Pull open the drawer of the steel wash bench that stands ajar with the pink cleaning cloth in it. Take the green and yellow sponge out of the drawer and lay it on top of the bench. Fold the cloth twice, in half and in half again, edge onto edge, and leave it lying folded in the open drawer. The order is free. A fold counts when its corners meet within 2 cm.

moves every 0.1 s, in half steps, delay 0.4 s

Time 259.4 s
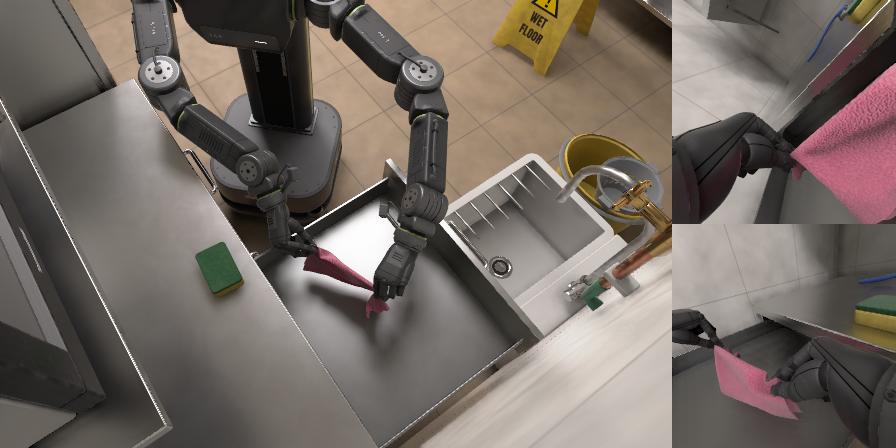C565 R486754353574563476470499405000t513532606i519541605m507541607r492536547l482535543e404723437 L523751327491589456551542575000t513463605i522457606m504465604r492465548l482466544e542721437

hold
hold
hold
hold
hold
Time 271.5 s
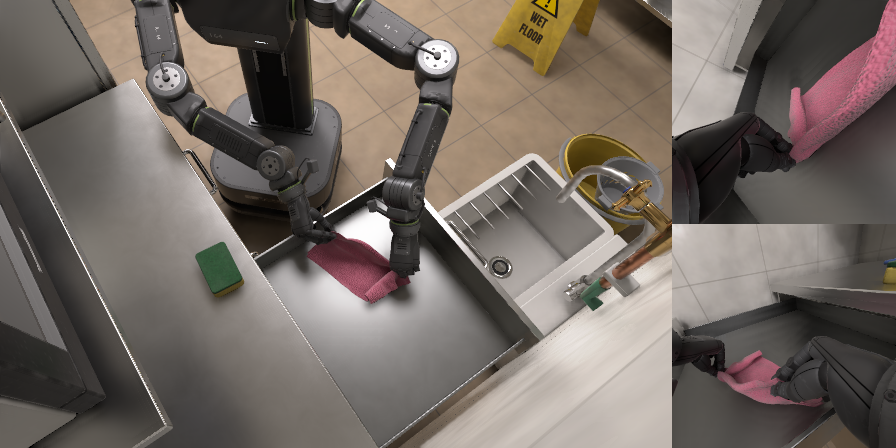C565 R496767367574566485480500402000t513532606i519541605m507541607r492536547l482535543e405730439 L538779351527596491520504598000t513463605i522457606m505465604r492465549l482466544e552719448

Lt500514499i500486499m501478503
Lt499515499i499488498m500485501r500500502
Lt500507499i499494498m500493499l500500501
Lt500503500l500500501
L497494501i500501500m500499500r500500503l501500502
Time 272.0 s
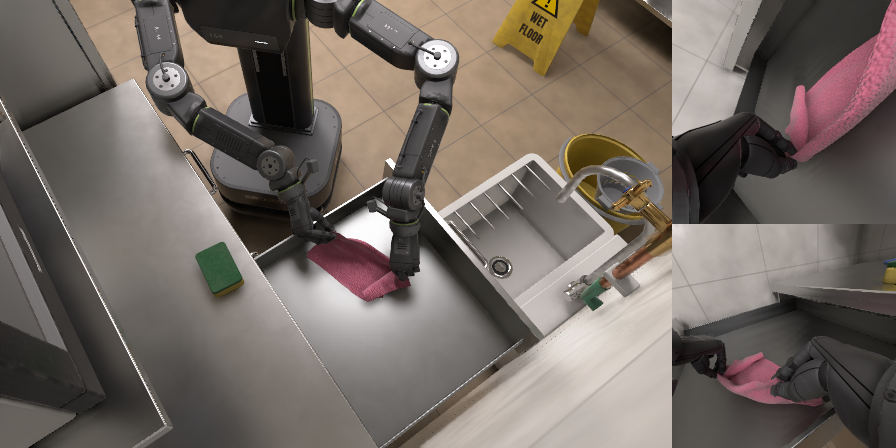C565 R496767367574566485480500402000t513532606i519541605m507541607r492536547l482535543e405730439 L538779351527596491520504598006t513470605i521450607m506453605r492466552l482466547e552719448

L496478500
L492458499t500499500m500501500
L486444496500502500500t500496500i499500500
L478444495502506501500t500492498i499502499m500503499r500500498l500500499
L467458490501518503500t500499500i500501500m499500500r500501500l500500501
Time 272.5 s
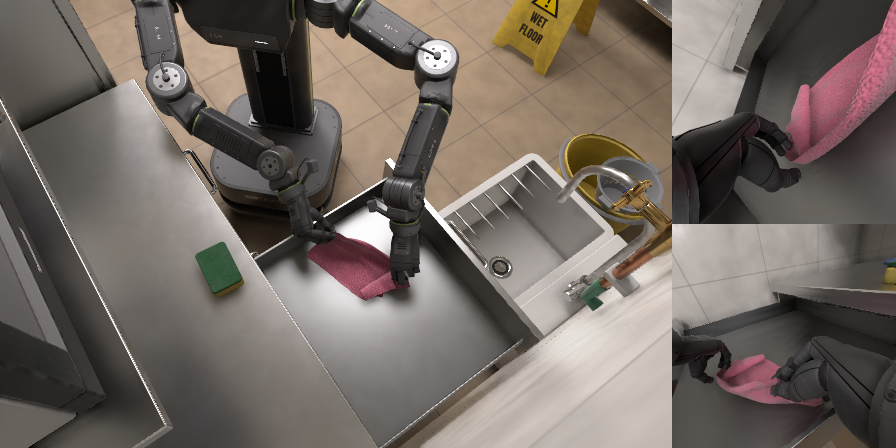C565 R496767367574566485480500402000t513532606i519541605m507541607r492536547l482535543e405730439 L538779351527596491520504598024t513479604i520442605m506442605r492466555l482467549e552719448

L458474486502530505500t499502500
L449490482502542505500m500499501r500500501l500500501
L442500479504548506500
L440506478504550506500
L440510478503550508500
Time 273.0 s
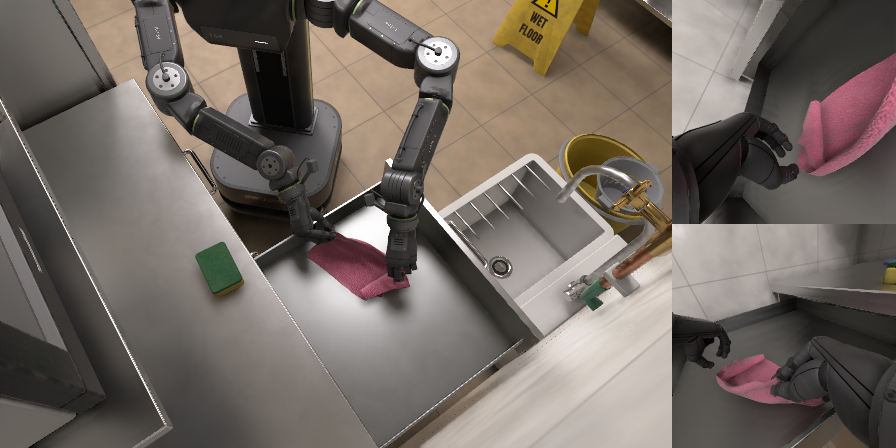C565 R496767367574565485480500402000t513532606i519541605m507541607r492536547l482535543e405730439 L534770349525596490525503597018t513475604i520444605m505444604r492466555l482467550e552717447

L448514484501542507500
L457518488502534505500
L464526493
L469536495e477514477
L475544498e482516486
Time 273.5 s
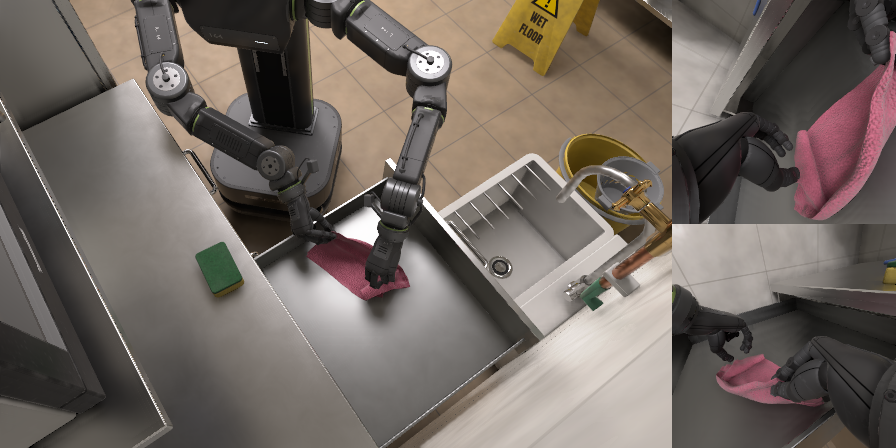C565 R496767367574566485480500402000t513532606i519541605m507541607r492536547l482535543e405730439 L523771345517597486554502584021t512478604i520443605m505443605r492466556l482467550e547719442

L478546499e484518487
L486534503e489514491
hold
hold
hold
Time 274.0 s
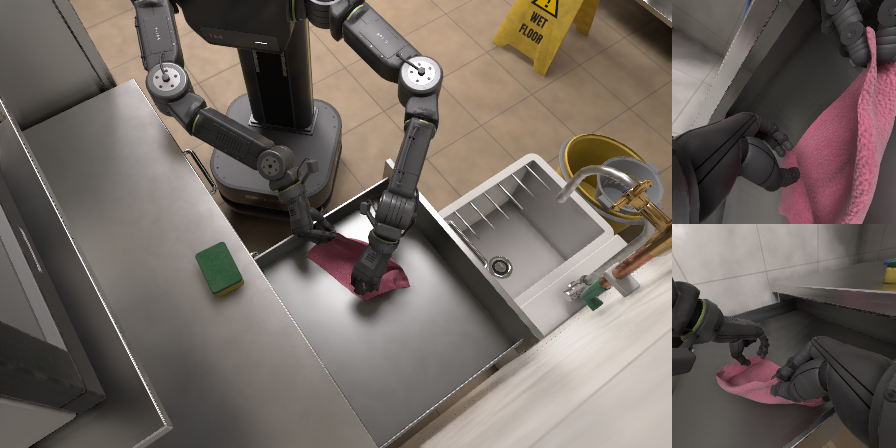C565 R496767367574566485480500402000t513532606i519541605m507541607r492536547l482535543e405730438 L517778343514598485563503577021t512478604i520443605m505443605r492466556l482467550e543722438

hold
L493486506
L488474512497502501500
L482474521494502504500
L477482527491502507500
L477498527490500509500
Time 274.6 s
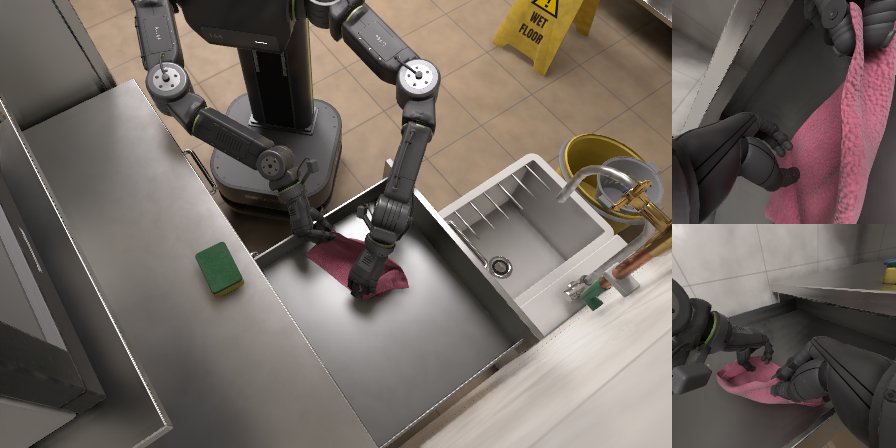C565 R496767367574566485480500402000t513532606i519541605m507541607r492536547l482535543e405730439 L515781343514598485563503577021t512478604i520443605m505443605r492466556l482467550e542723437

L481508524492500508500
L484518517
L489520510497500503500
L492516508
L497510503
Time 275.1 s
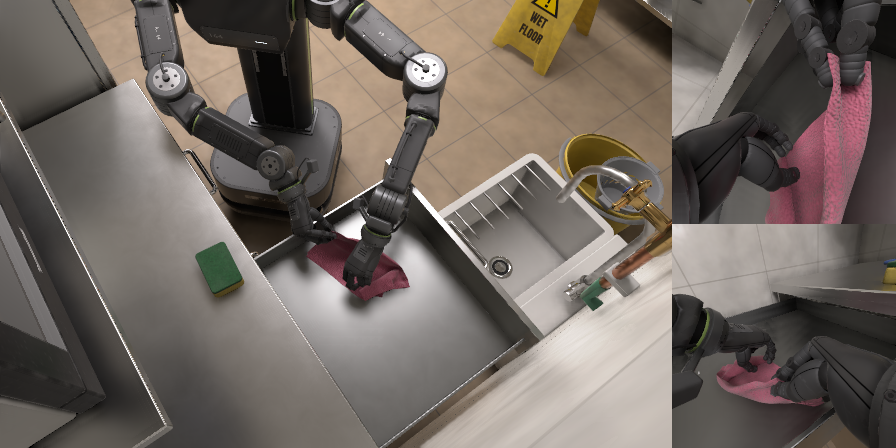C565 R496767367574565485480500402000t513532606i519541605m507541607r492536547l482535543e405730439 L512779347511597480564508577021t512478604i520443605m505443605r492466556l482467550e546722441

L507502494498500499500
L517498486497498497500
L525498478495496496500
L529498473494496493500
L530498472494494493500
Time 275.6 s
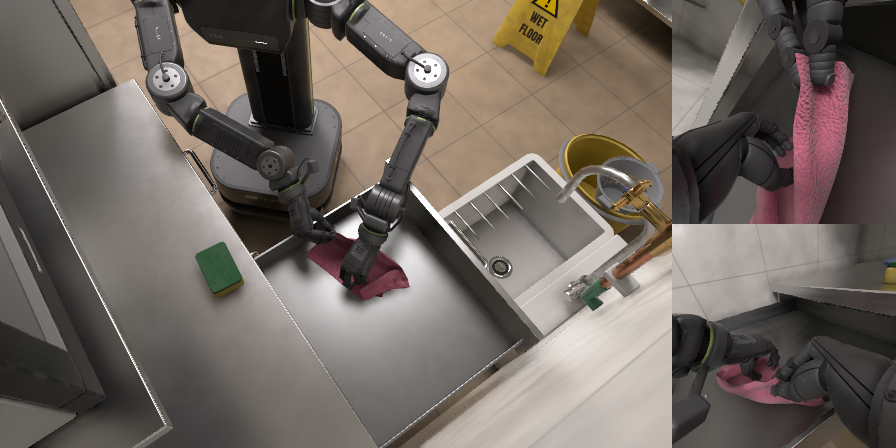C565 R496767367574566485480500402000t513532606i519541605m507541607r492536547l482535543e405730439 L511782348509597479563511577021t512478604i520443605m505443605r492466556l482467550e547723442

L530498472494496493500
L528498471493496495500
L528498471493496495500
L530498472492494494500
L528498471492494492500
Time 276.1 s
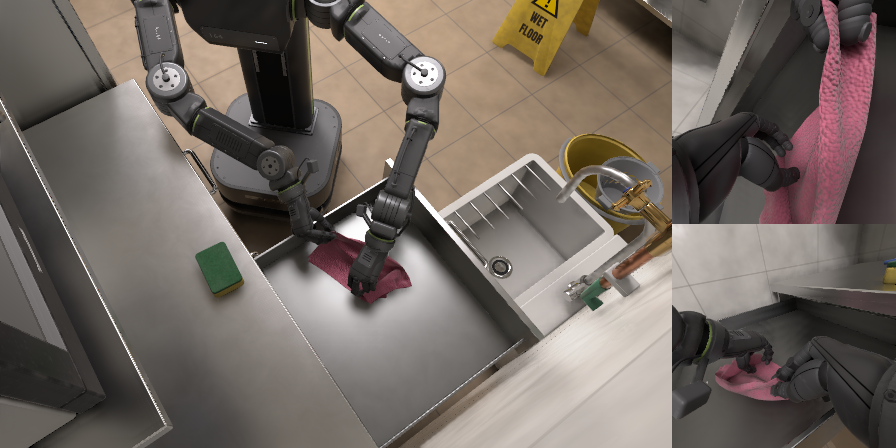C565 R496767367574566485480500402000t513532606i519541605m507541607r492536547l482535543e405730439 L516782343513596476562511578021t512478604i520443605m505443605r492466556l482467550e545724440

L530498472494494493500t500501501
L530498472494494493500
L529498473493496495500
L529498473493496495500
L530500472493496495500
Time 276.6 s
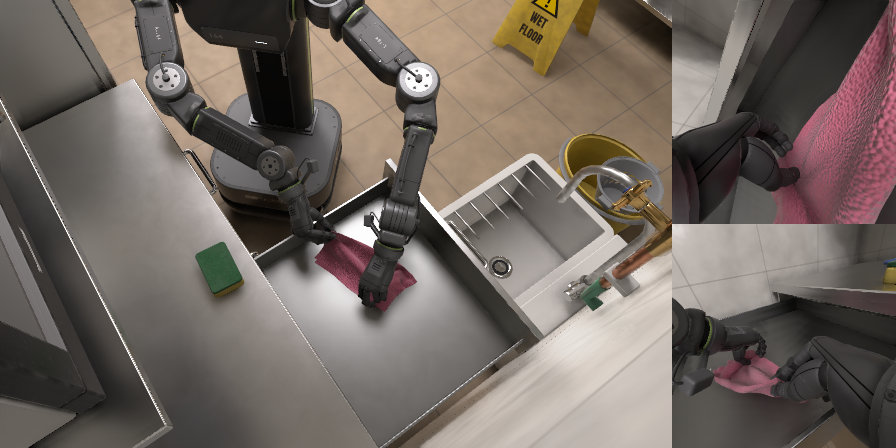C565 R496767367574566485480500402000t513532606i519541605m507541607r492536547l482535543e405730439 L522782337517595473560512579021t512478604i520443605m505443605r492466556l482467550e542726438

L530500472493494495500
L530500472492494492500
L530498472492494492500
L530498472492496492500t498501499
L527500473493496495500
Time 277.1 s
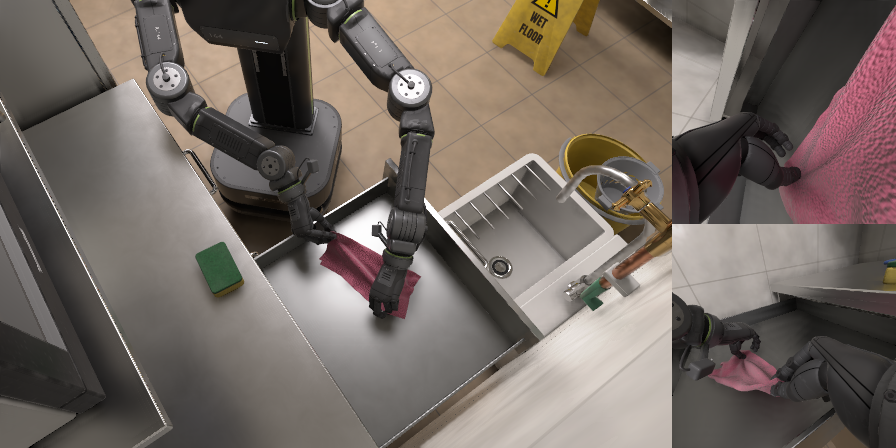C565 R496767367574565485480500402000t513532606i519541605m507542607r492536547l482535543e406730439 L528782331521593470558513581022t513478605i520443605m505443605r492466556l482467550e538728434

R497498503 L519500482495496496500
hold
Lt500499500
L499496502
hold
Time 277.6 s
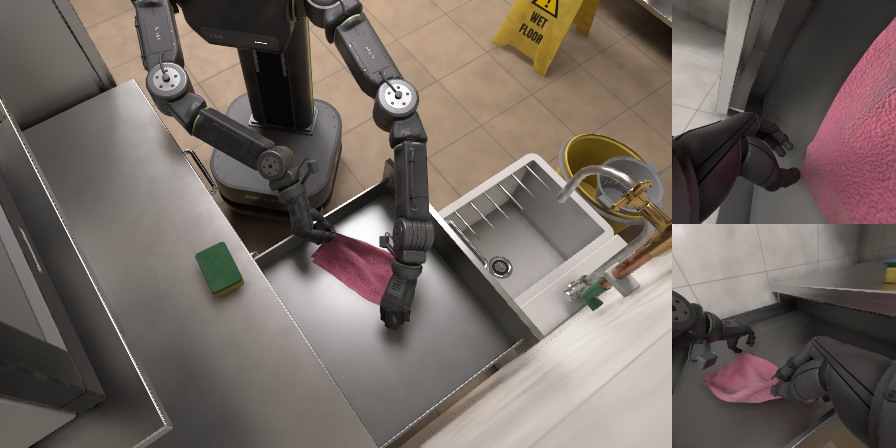C565 R496767367574566485480500402000t513532606i519541605m507542607r492536547l482535543e406730439 L534782324525591467556514582022t512479604i520443605m505443605r492466556l482467550e530730430

hold
L498496506
hold
hold
hold
